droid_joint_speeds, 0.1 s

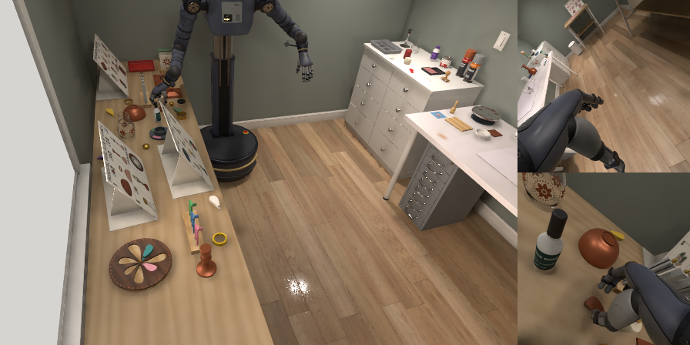R joints -20 13 17 108 -19 -88 84, 289 -479 807, 0 0 -100, -9 -100 0, 37, tips 15 21 125, 24 73 125, 7 72 125, -10 40 66, -21 39 60. L joints -27 46 19 129 40 -67 18, 387 381 972, 0 0 -100, -100 0 0, 96, tips 15 12 123, 21 -106 124, 4 -106 125, -13 -107 122, -28 -104 102. Torso joints 818. Base. Camera 2203 -547 1890, -71 28 -65, 30 95 7

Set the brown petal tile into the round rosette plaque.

[0.00, 0.02, -0.08, -0.18, -0.01, 0.12, 0.16, 0.62, 0.000, 0.000, 0.000, 0.000, 0.000, 0.000, 0.000, 0.000, 0.000, 0.000, 0.000, 0.000, 0.000, 0.000, 0.000, 0.00, 0.00, 0.00, 0.00, 0.00, -0.01, 0.00, 0.00, 0.000, 0.000, 0.000, 0.000, 0.000, 0.000, 0.000, 0.000, 0.000, 0.000, 0.000, 0.000, 0.000, 0.000, 0.000, -0.002, 0.000, 0.000, 0.00]
